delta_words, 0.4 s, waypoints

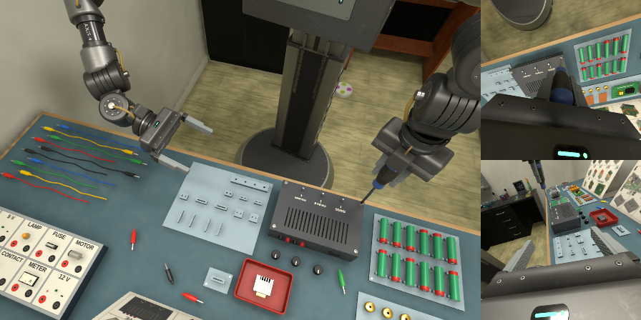R -114 552 372, 89 25 -38, -40 0 -92, 110. L 291 500 270, 0 100 0, 68 0 -73, 29. Base. Camera 719, -1 85 53, 100 2 0

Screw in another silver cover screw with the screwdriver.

R right 0 L down 3 cw 8 close 29 B500500500
